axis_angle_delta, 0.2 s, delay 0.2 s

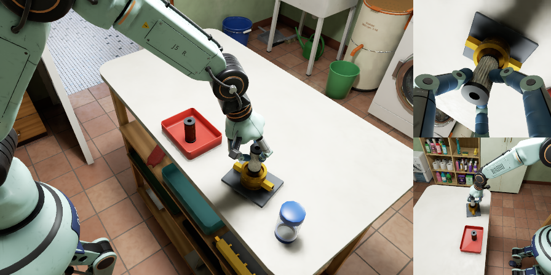R 522 -199 125, 29 -14 -95, -15 97 -19, 28, tips 0 -23 146, 17 10 145, -21 11 146. Camera 137 -587 720, 37 60 -71, 85 -53 -1

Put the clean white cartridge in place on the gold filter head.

position: -0.1 0.0 -1.0; gripper: 1.3; thumb: -0.1 1.0 -0.4; index: -0.7 -0.3 -0.3; middle: 1.3 -1.2 -0.8
